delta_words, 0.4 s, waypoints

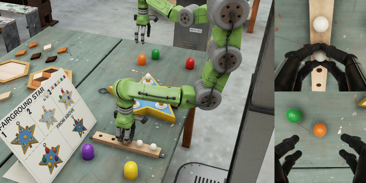R 34 765 1661, 0 100 0, -34 0 -94, 82, tips 18 -49 147, 18 49 147, -18 49 147, -18 -49 147. L -45 896 949, -1 100 1, -34 0 -94, 0, tips 19 6 146, 18 -5 147, -18 -5 146, -18 6 146. Base. Camera 941, 0 57 82, 100 0 0

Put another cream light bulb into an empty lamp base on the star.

R right 0 tipaway 0 open 1t500500500i500500500m500500500r500500500 L up 2t500483491i500526485m500525486r500476487 B500500500
